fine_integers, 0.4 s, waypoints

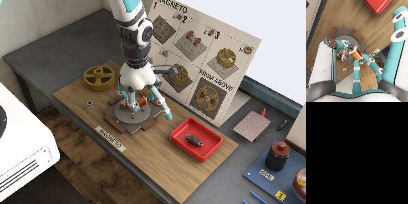R 502 62 114, -1 0 -100, -97 23 0, 39, tips 0 -41 147, 106 -34 134, 14 17 147, -13 16 147, -111 -37 130. Camera 40 -462 817, 49 50 -71, 70 -71 -1
50170,6194,11416,19485,-24556,-8,3949,0,-4077,14697,10612,-3443,13361,1351,1661,14657,-1335,1627,14702,-11133,-3650,12960

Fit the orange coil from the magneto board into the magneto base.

51128,8784,10173,21941,-22425,68,2460,0,-3680,14570,10632,-3510,13400,755,1186,14404,-688,1256,14418,-11158,-3643,12906
